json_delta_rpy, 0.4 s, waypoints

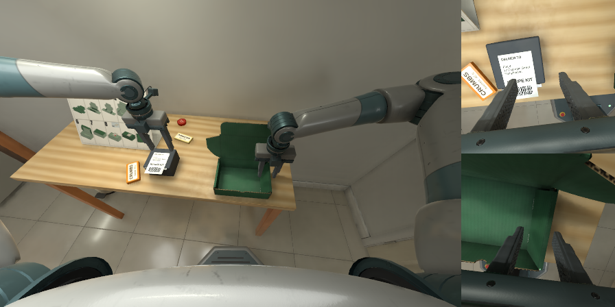R 456 -150 910, 0 -1 -100, -8 -100 1, 49. L 533 281 992, 0 0 -100, -7 -100 0, 70. Base. Head 0 52. Camera 131 1 1469, 61 0 -79, 0 -100 0

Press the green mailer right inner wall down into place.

{"right": {"position": {"x": -0.3, "y": -1.2, "z": -53.2}, "rotation": {"roll": 0.1, "pitch": -0.1, "yaw": 0.0}}, "left": {"position": {"x": 0.0, "y": -0.2, "z": 0.0}}, "base": {"forward": 0.1, "left": 0.0, "turn_left": 0.0}, "head": {"pan": -0.1, "tilt": 0.0}}
